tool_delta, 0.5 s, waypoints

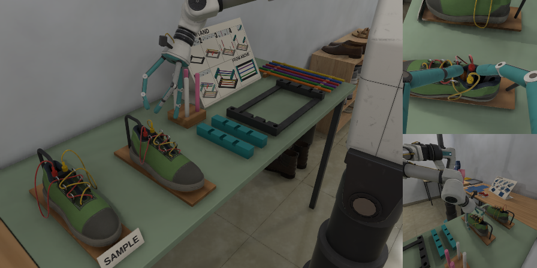R -131 432 803, -38 76 -52, -50 30 81, 89, tips 0 -17 200, 15 9 200, -102 58 190. Camera 1419, 0 54 84, 100 -1 0

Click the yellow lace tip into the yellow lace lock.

R500500500500500500475t500500500i500500500m536479515
